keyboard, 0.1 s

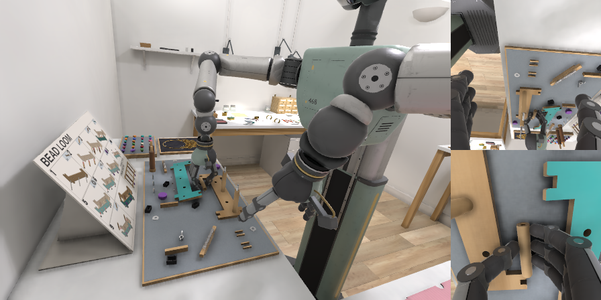R -50 428 722, 0 100 0, -94 0 -33, 12, tips 0 -17 145, 23 13 147, 0 13 147, -23 13 147. L 136 288 389, -13 91 39, -95 0 -32, 126, tips 0 76 145, 23 -74 147, 0 -74 147, -23 -74 147. Camera 456, 3 37 93, 100 -9 0

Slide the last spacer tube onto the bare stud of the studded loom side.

R> r3 x12 middle 0 -1 0
